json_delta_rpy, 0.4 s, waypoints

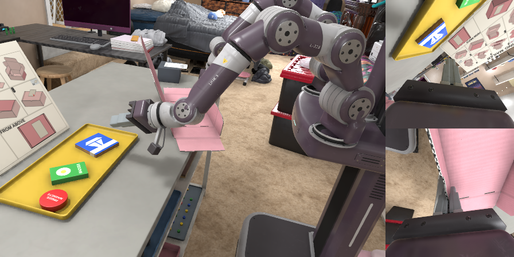R 490 -89 844, 13 -12 -98, 89 45 7, 7. L 648 363 913, 93 -6 -36, 32 61 72, 0. Base. Camera 287 980 1283, 20 -86 -47, -96 -27 10

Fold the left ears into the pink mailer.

{"right": {"position": {"x": -0.3, "y": -0.4, "z": -0.7}, "rotation": {"roll": 0.3, "pitch": 0.2, "yaw": 0.0}, "grip": 0.00}, "left": {"position": {"x": 3.5, "y": -59.7, "z": -31.3}, "rotation": {"roll": -21.4, "pitch": 25.3, "yaw": 25.2}}}
